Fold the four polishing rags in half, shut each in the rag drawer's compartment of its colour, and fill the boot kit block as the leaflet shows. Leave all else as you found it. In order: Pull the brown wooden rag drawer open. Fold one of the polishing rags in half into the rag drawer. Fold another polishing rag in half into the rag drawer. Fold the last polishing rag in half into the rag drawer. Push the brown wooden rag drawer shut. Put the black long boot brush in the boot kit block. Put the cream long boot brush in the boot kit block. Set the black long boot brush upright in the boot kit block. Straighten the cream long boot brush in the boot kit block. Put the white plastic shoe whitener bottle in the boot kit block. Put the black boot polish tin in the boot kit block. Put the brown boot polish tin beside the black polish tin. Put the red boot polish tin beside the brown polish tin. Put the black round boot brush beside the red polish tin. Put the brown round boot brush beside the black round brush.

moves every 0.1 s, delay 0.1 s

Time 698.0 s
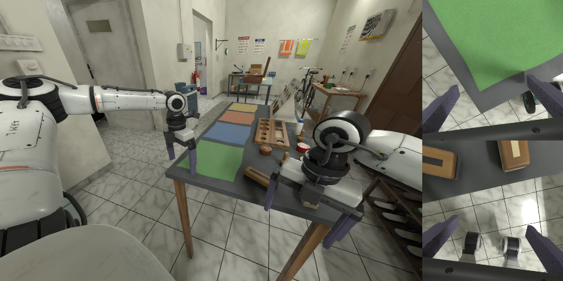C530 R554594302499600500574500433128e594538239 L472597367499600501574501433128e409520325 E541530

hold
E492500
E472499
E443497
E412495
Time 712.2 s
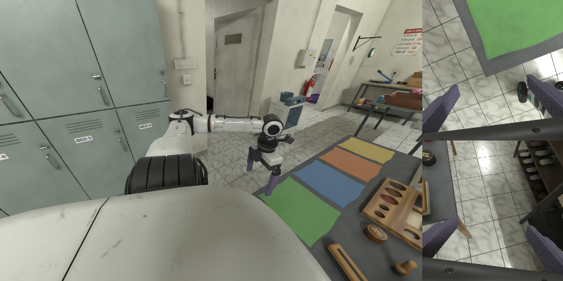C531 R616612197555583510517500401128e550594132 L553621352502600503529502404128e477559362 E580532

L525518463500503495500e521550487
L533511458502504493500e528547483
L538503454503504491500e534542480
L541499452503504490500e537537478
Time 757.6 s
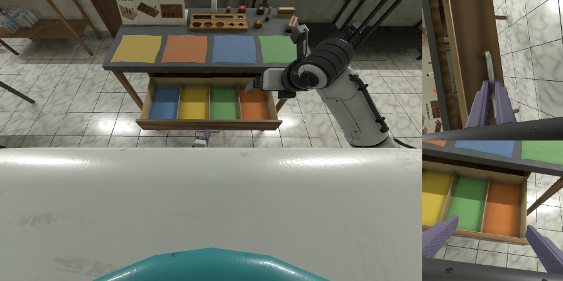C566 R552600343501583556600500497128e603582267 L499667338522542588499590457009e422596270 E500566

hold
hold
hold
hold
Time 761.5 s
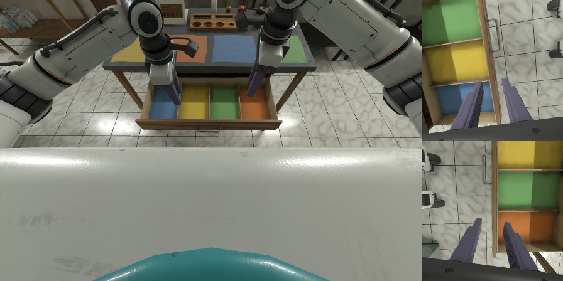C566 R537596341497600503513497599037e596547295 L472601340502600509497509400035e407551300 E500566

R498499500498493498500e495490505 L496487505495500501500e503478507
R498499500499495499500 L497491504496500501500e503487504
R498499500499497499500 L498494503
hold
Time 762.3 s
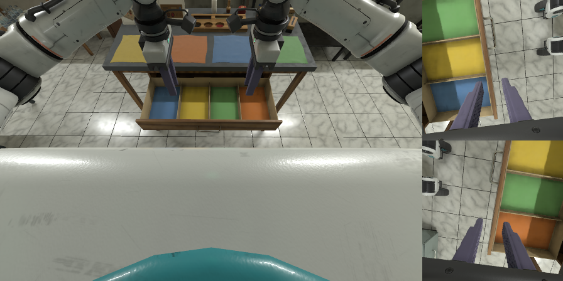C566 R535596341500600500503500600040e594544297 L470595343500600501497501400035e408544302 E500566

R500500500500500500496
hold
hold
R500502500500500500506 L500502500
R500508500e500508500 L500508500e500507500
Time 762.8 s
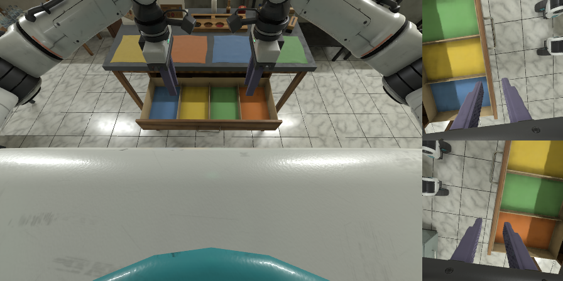C566 R535596341500600500503500600036e594544297 L470596343500600501498501400035e408545302 E500566

R500516500e500516500 L500516500e500515500
R500522500e500521500 L500522500e500521500
R500525500e500522500 L500525500e500523500
R500523500e500522500 L500523500e500522500
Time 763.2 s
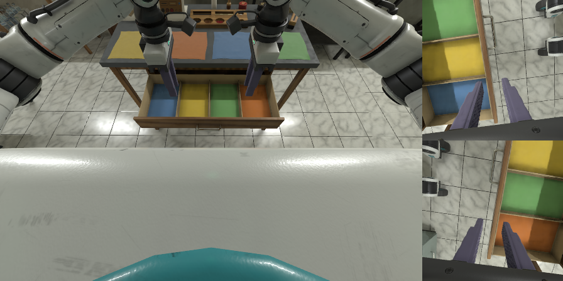C566 R535597341500600500502500600036e594544297 L470597342500600501498501400035e408545302 E500566

R500520500e500521500 L500520500e500521500
R500520500e500521500 L500520500e501520500
R500519500e500519500 L500519500e501519500
R500518500e500517500 L500517500e501517500
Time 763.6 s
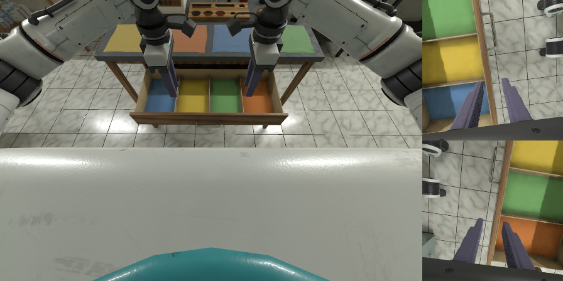C566 R535597341500600500503500600036e594545297 L470597342500600501498501400035e408545302 E500566

R500514500e500515501 L500514500e500515501
R500508500e499512501 L501508500e501511501
L500502500
hold
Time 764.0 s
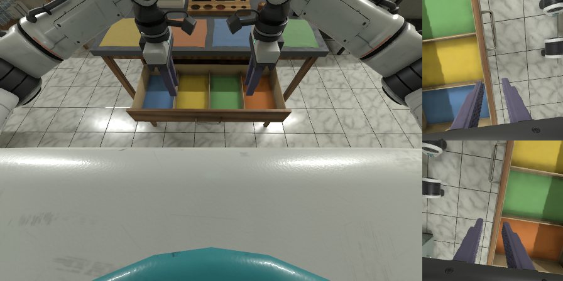C566 R535596341500600500503500600036e594544297 L470596342500600501498501400035e408545302 E500566

hold
hold
hold
B501500497
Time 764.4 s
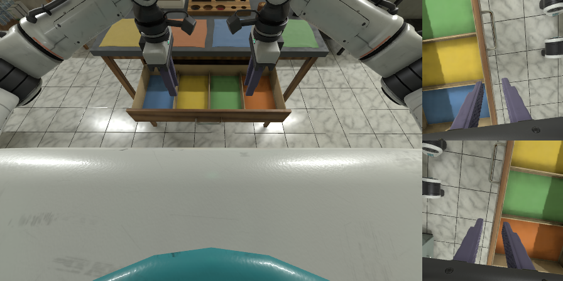C566 R535596341500600500502500600036e594544297 L470596342500600501498501400035e408545302 E500566

B503500491
B506500482
B508500474
L501500501 B511500466
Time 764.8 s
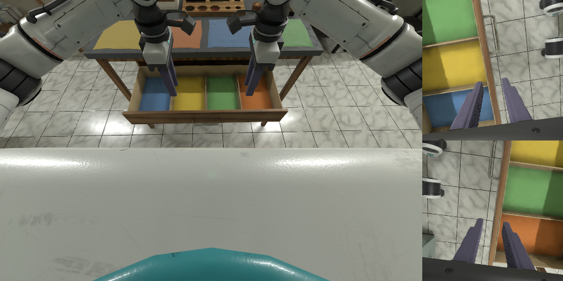C566 R535596341500600500503500600036e594544297 L470596342500600501498501400035e408545302 E500566

R501500500 B513499458
B516499451
L501501500 B518499445
L501501500 B520499439
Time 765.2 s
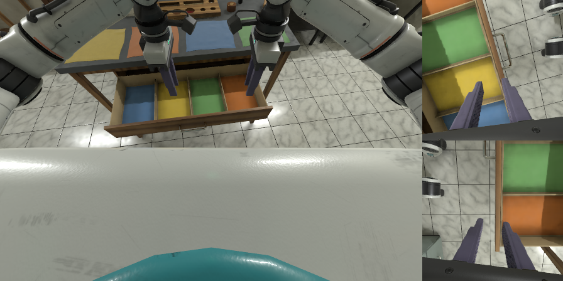C566 R536596341500600500503500600036e594544297 L470596343500600501498501400035e409545302 E500566

B521499434
R501500500 B522499429
B523498425
B525498423
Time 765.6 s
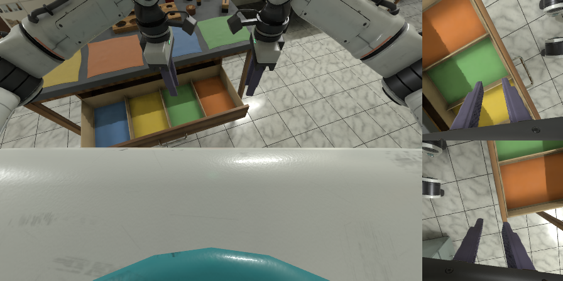C566 R536596341500600500503500600036e594544297 L470596343500600501498501400035e409545302 E500566

B526498421
B526498419
B525498419
R501500499 L501499500 B525498420
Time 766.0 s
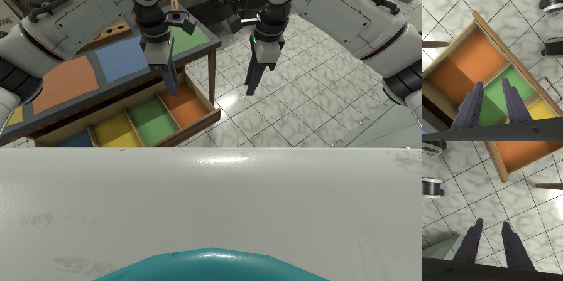C566 R536596341500600500503500600036e594544297 L470596343500600501498501400035e409545302 E500566

B525498421
B525498423
B524499427
B522499431
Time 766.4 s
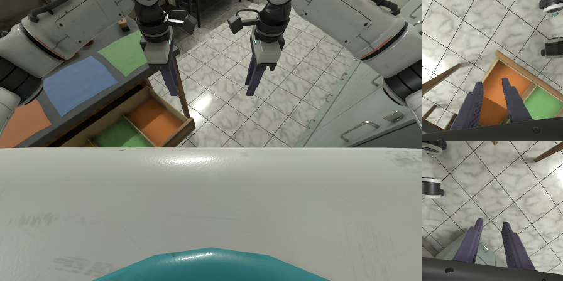C566 R536596341500600500503500600036e594544296 L470596343500600501498501400035e409545302 E500566

R499500500 B520499435
B519499441
B517499447
L499500500 B515499454
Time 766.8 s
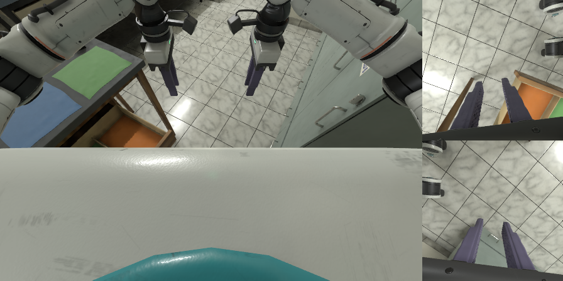C566 R536596341500600500502500600036e594545297 L470596343500600501498501400035e409545302 E500566

B512499461
L499500499 B510500469
R499500500 B507500477
B505500485
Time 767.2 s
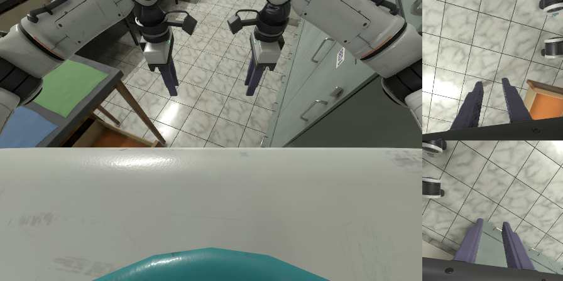C566 R536596341500600500502500600036e594545297 L470596342500600501498501400035e409545302 E500566

R499500500 L499500500 B502500493
B501500501
B503500510
B505500518
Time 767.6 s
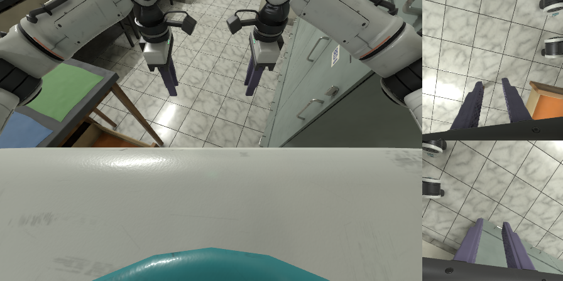C566 R535596341500600500502500600036e594545297 L470596343500600501498501400035e408545302 E500566

B508500526
R499500500 L499500500 B510500533
B513501541
B514501548
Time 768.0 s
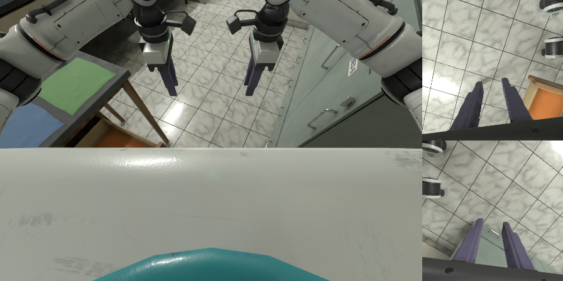C566 R535596341500600500502500600036e593545297 L470596343500600501498501400035e408545302 E500566

R499500501 B516501554
L500500499 B518501559
R500500500500499500500 B520501564
L499501500 B521501569
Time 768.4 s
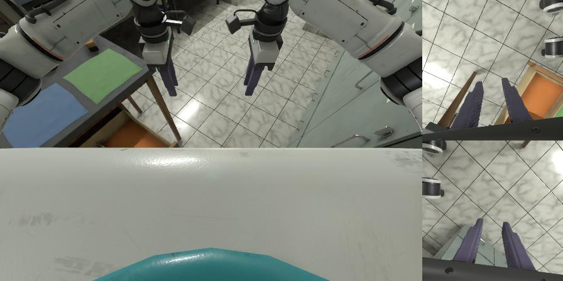C566 R535596341500600500502500600036e593544297 L470596342500600501498501400035e408545302 E500566

R499500500 L499500500 B521501574
B522502577
B523502579
B524502580
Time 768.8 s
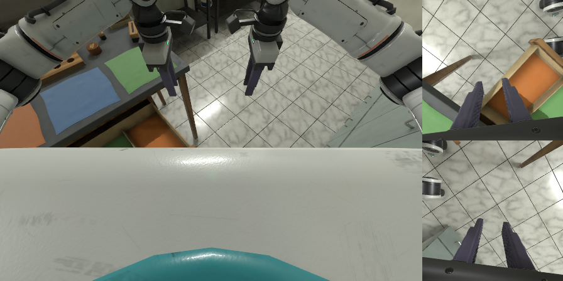C566 R535596341500600500502500600036e593544297 L469596342500600501498501400035e408545302 E500566

L500500500499499500500 B525502581
B525502581
L500500500500500500500 B524502581
B523501579
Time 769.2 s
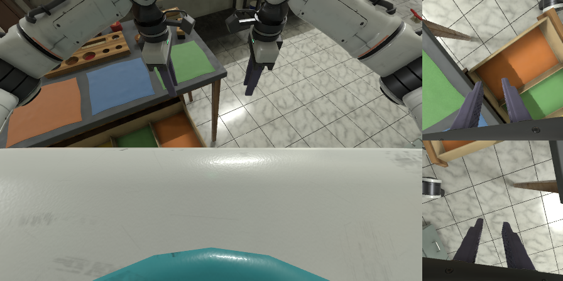C566 R535596341500600499502501600036e593544297 L469596342500600501498501400035e408545302 E500566

B522501576
B521502573
B521502569
B520501565
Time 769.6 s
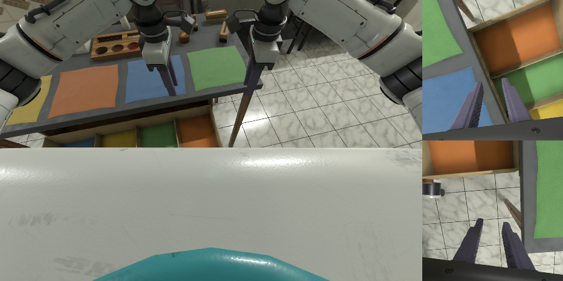C566 R535596341500600499502501600036e593544297 L470596342501600501498501400035e408545302 E500566

B518501559
B515501553
L500500500 B514500547
R501500499 B512500541
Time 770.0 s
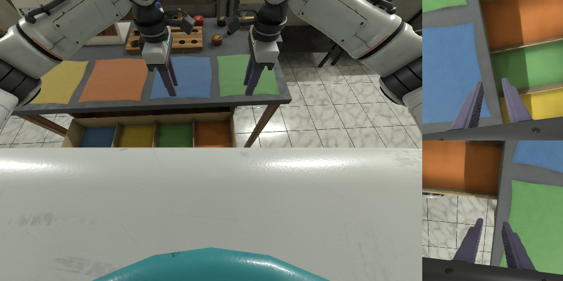C566 R535596341501600500502500600036e593544297 L470596342501600501498501400035e408545302 E500566

B510500533
R501500500 L501500500 B507500525
B505500518
R501500500500501500500 B503500510
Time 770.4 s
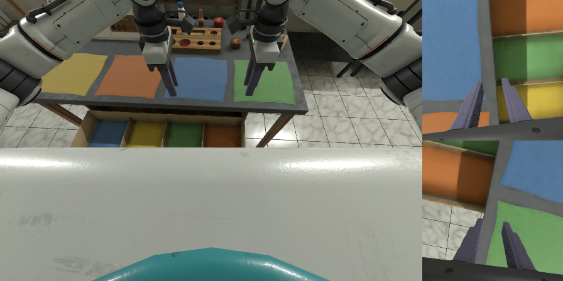C566 R535596341500600500502500600036e593544297 L470596342501600501498501400035e408545302 E500566

R501500500
hold
hold
hold
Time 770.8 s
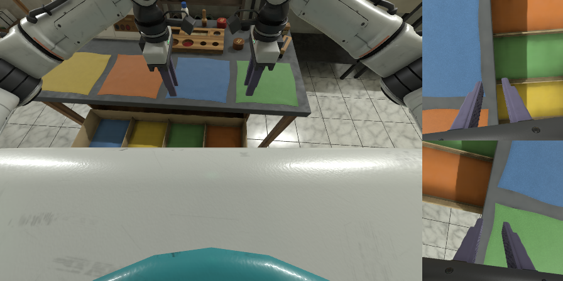C566 R535596341501600500502500600036e593544297 L470596343500600501498501400035e408545302 E500566

hold
B503500500
B513500500
B523500500
B524500500
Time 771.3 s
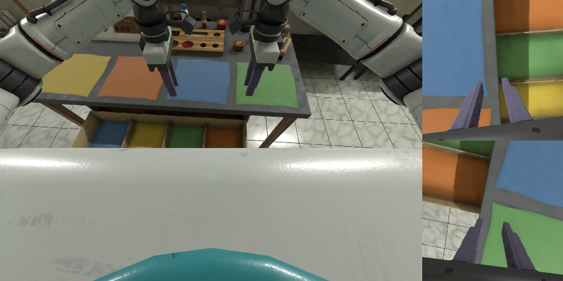C566 R535596341501600500502500600036e594545297 L470596343500600501498501400035e408545302 E500566

B515500500
hold
hold
hold
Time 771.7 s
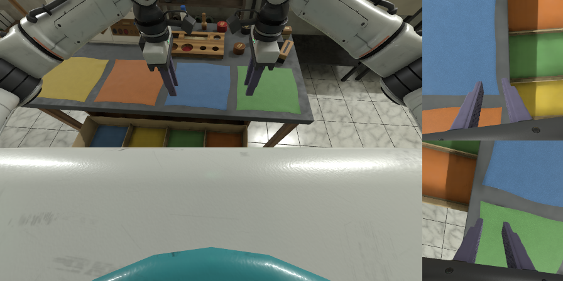C566 R535596341500600500502500600036e593545297 L470596343500600501498501400035e408545302 E500566

hold
hold
hold
R496501504500500500504 L500501505500500500505
R492503509500501500506 L499503511500501500506
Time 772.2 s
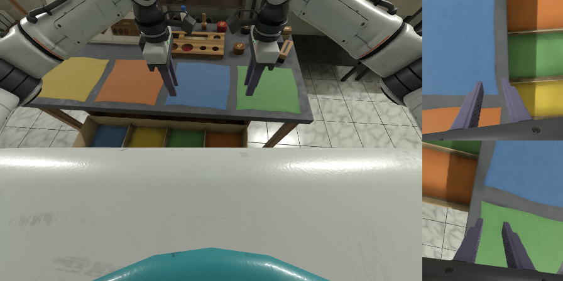C566 R535596341500600500503500600036e593545297 L470596343500600501498501400035e409545302 E500566

R485506516 L499506520500502500500
R479508522500502500510 L499508527500502500511
R475509526500503500500 L498509532500503500500
R474510528501503500504 L498509534501503500503
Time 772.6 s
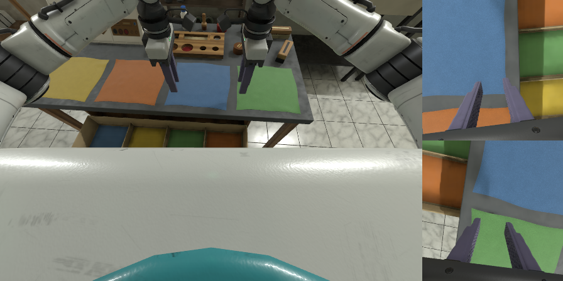C566 R528599349501600499505501600046e581544302 L469599352500600500495500400046e415544305 E500566

R475510529 L498510534501503500500
R477512527501502500500 L497512532
R481517523 L498517527501501500500
R485520519502501500500 L499521521501501500500
